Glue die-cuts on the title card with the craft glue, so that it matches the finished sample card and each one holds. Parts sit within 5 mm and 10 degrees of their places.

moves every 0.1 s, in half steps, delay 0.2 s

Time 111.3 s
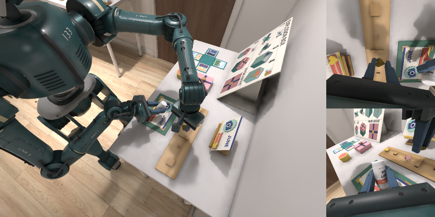C557 R494641346585543531534500406028e392645286 L515639320500600499429501570025e505577395

R500510500
R500508500
R500508500
hold
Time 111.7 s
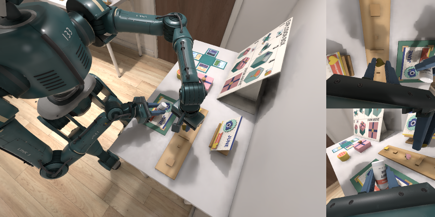C557 R494643346585543531534500406028e391645286 L515639320500600499429501570025e505577395

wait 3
R500498500
R500492500
R497484498
R493478496
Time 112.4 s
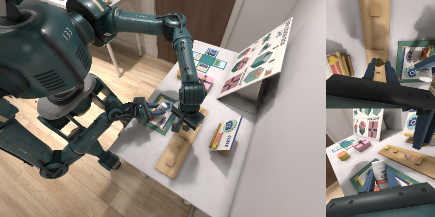C557 R494643346585543531534500406028e391645286 L515639320500600499429501570025e505577395

R484480491
R480482487
R478484483
R478488481e486494476
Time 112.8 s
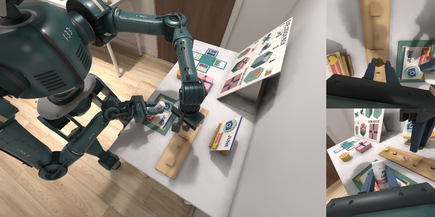C557 R491638345585543531534500406028e390645284 L515639320500600499429501570025e505577395

R489494487
R497498496
hold
hold
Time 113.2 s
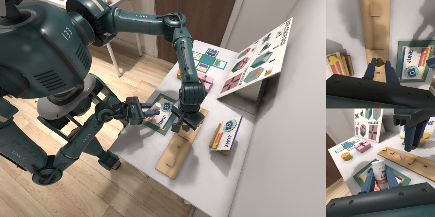C557 R488637342585543531534500406028e388644280 L515639320500600499429501570025e505577395

R494498490500500500509
R488496480
R482492471
R479492463
R479492461 L490500506
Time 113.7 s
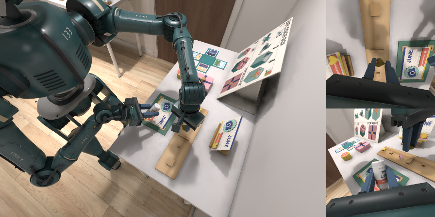C557 R486636339585543531534500406029e386643277 L515639320500600499429501570025e505577395

R479492461 L480500512
R476494461 L471502518
R477494460 L467504523
R480494457 L461504524e503496523
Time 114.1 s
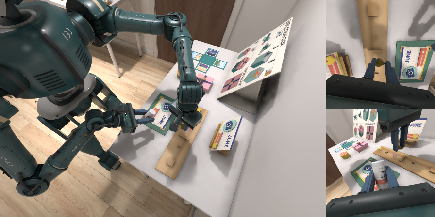C557 R481634330585543531534500406029e379640269 L512639322501600499429501570025e506577398

R483494456e470476460 L461506524
R482494458 L462506522e500500521
R484496459e463464463 L462508522
R485502457 L461514524e501510519
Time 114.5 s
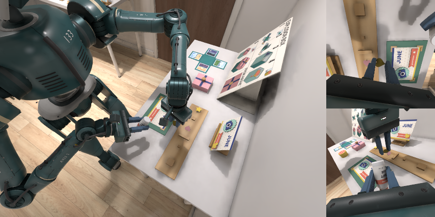C557 R476632320585543531534500406029e372634261 L502640328501600499429501570025e506576403

R484498459 L464512523
R486494464 L463510521
R491498475 L463512521
R496502486 L464514519
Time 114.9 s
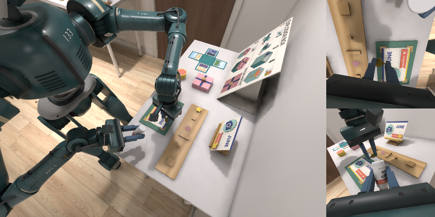C557 R473632312585543531534500406029e366629253 L495643332501600499429501570025e506578407

L463516516
L463516516
L465520517
L468524516
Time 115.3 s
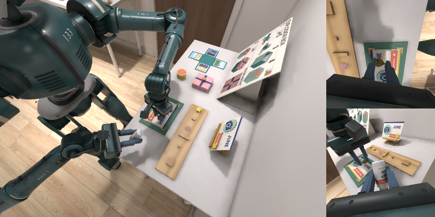C557 R472632309585543531534500406029e364628252 L487646336501600499429501570025e506580409

L469526515
L476524510
L483518506
L491510504
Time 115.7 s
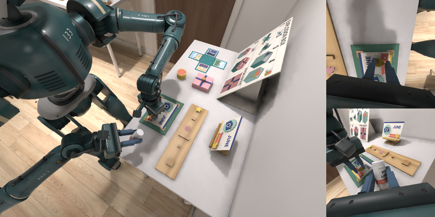C557 R472632309585543531534500406029e364628252 L479652340501600499429501570025e506583409

hold
hold
L500502500
L500504500
L502508501
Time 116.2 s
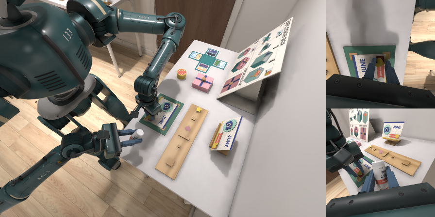C557 R472632309585543531534500406029e364628252 L478653340500600499429501570025e506584409

L502508501
L500506500
L500506500
L500506500
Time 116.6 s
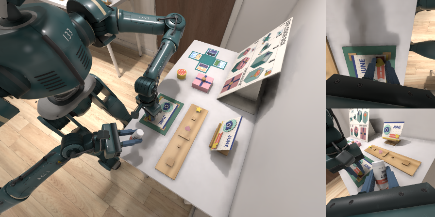C557 R472632309585543531534500406029e364628252 L478655341500600499429501570025e506585409

L500504500e499494497
hold
hold
hold
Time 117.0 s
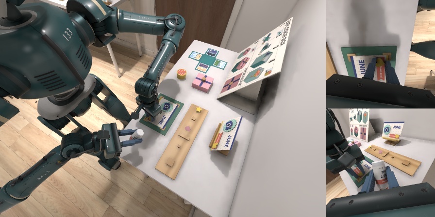C557 R472632309585543531534500406029e364627252 L478655341500600499429501570025e506584409

hold
L500500500500502500515
L500500500500502500511
hold
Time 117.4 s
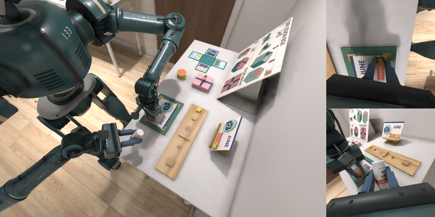C557 R472632309585543531534500406029e364627252 L478656341500600499429501571028e506584409

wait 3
L500498500
L500494500
L501492498
L501492498
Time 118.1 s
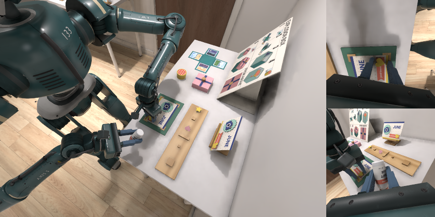C557 R472632309585543531534500406029e364627252 L478655341500600499430501571036e506584409

L500490500
L500492500
hold
L501500498
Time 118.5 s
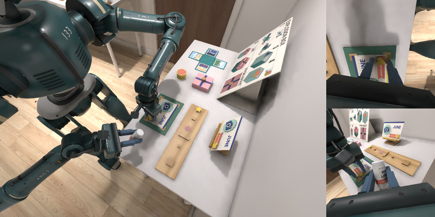C557 R472632309585543531534500406029e364627252 L478653340500600499430501571036e506583409

L501500498500500500496
hold
L500500500500500500496
L500500500500500500496
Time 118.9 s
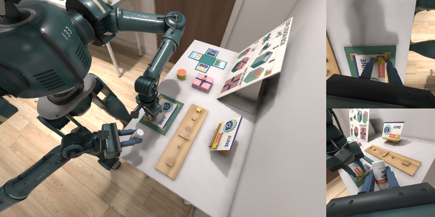C557 R472632309585543531534500406029e364627252 L479653340500600499430501571032e506583409

L500500500500500500496
L500500500500500500496
L500500500500500500496
L500500500500500500496
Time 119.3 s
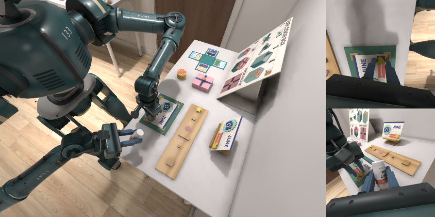C557 R472632309585543531534500406029e364627252 L479653340500600499430501571024e506583409

L500500500500500500496
L500500500500500500496
L500500500500500500496
L500500500500500500496
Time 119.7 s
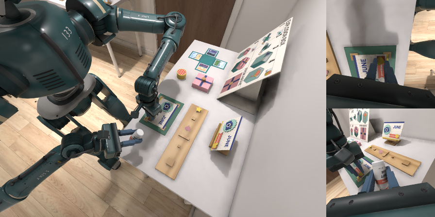C557 R472632309585543531534500406029e364627252 L479653340500600499430501571016e506583409

L500500500500500500496
L500500500500500500497
L500500500500500500497
hold
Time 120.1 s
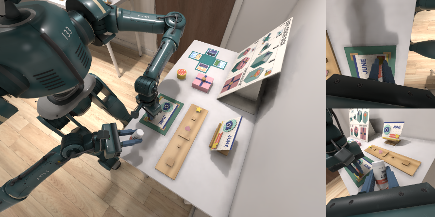C557 R472632309585543531534500406029e364627252 L479653340500600499430501571008e506583409

L500500500500500500497
hold
hold
L500502500
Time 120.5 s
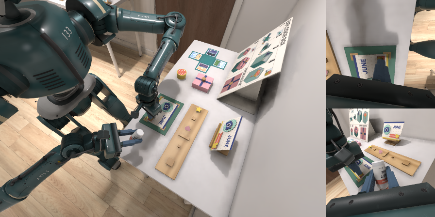C557 R472632309585543531534500406029e364627252 L479653340500600499430501571000e506583409

L500506500
L500508500
L500506500
L500506500
L500508500
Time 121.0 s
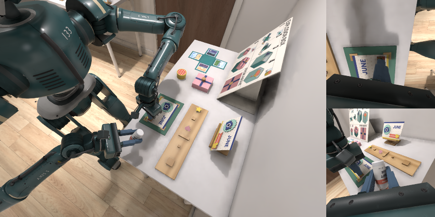C557 R472632309585543531534500406029e364627252 L479654340500600499430501571000e506584409

L500506500
L498506499
hold
hold
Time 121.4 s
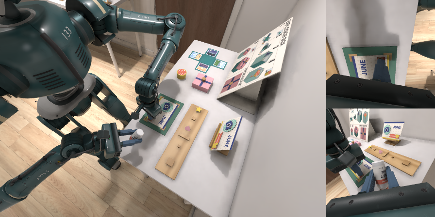C557 R472632309585543531534500406029e364627252 L479655340501600499430501571000e506584409

L499506502
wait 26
R500500500495496497500 L500494500
R500500500488494493500 L500480500
R502500501480490491500 L500466500500498500500
R502498501476488489500 L502460501500494500540
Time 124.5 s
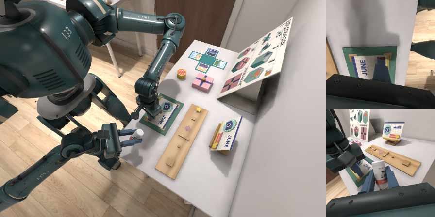C557 R472632309585543531536496407029e364626252 L479654340500600499430501571000e506583409

R500500500472486489500 L502464501500488500540
R500500500470486488500 L502468501500482500540
R500500500471486486500 L503472502500480500540
R500500500471486486500 L506474506500478500540
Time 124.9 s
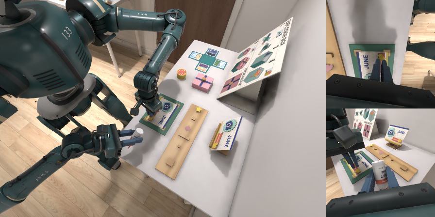C557 R472632309586541531544472415029e365623249 L479645340500600499424501564018e506580410

R500500500470486488500 L507474508500478500540
R500500500470486488500 L509474509500478500540
R500500500470486488500 L510476510502478501540
R500502500470486488500 L511478513502478501540
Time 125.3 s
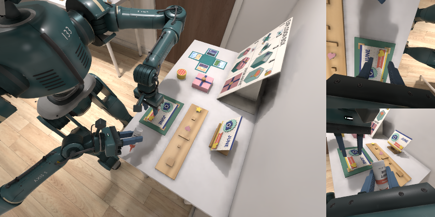C557 R472633309586540531548452427029e365620246 L480640342501600499415501553050e506577413

R502502501471486486500 L512480516500478500540
R499502502471486486500 L515480515500480500538e497484521
R499502502470488488500e505492491 L516480516500480500500
R500502500468488487500 L517484519500478500500e498488524
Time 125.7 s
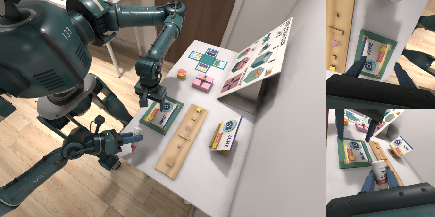C557 R472633310587538531549432446029e366617245 L483635345500600500407501537086e506575417

R500502500471486486500 L521486521500478500500
R500500500471486486500 L522482522500478500500
R500504500470488488500 L523486524500478500500
R500502500468488487500 L526488524500478500500
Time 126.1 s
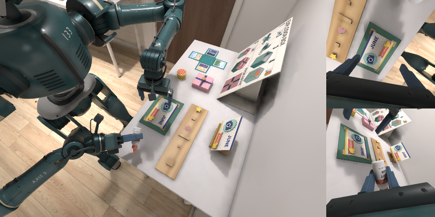C557 R472634309588536531546417468029e367616243 L487631349501600499402501521110e505573423

R500502500468488487500 L527488526500478500500
R501502503470488488500 L526490528500478500500
R501504503470488488500 L526492531500478500500
R500502500471488486500 L528496532500480500500
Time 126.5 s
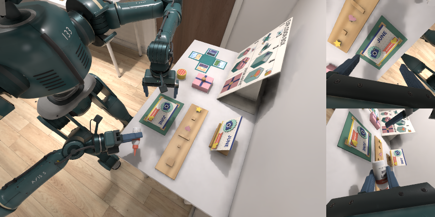C557 R472634309588535531539408494029e368614241 L493628354500600499400500504110e503572430

R498504499471488486500 L527498529501482498500
R499504502468488487500 L525498525503482499500
R499506502468488487500 L522498522500486500500
R500506500471488486500 L515498518500490500500
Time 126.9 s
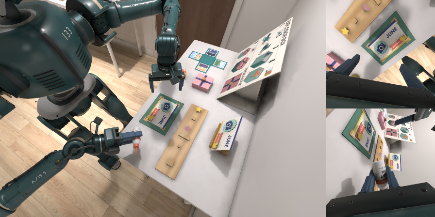C557 R472635310589533531529406519029e369612241 L499627361501600500401501489110e500572437

R500508500471488486500 L509500509
R500510500470488488500
R500510500468488487500
R499510502468490487500
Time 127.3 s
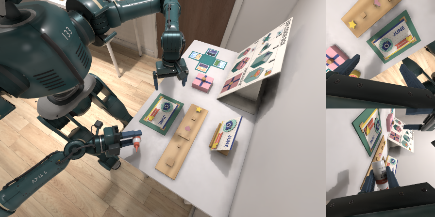C557 R472637310589531532516411543029e369611240 L502627364501600500402501483110e499572439

R499510502470490488500
R502510501469488485500
R502510501469490485500
R500512500468490487500
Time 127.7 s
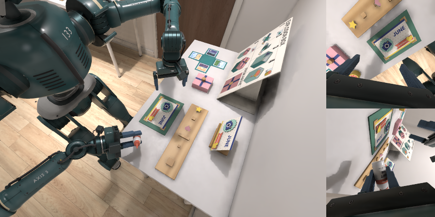C557 R472639310590530532503423564029e370611240 L502627364501600500402501483110e499572439

R500510500468490487500
R500510500468490487500
R502512501470490488500
R503512499470490488500
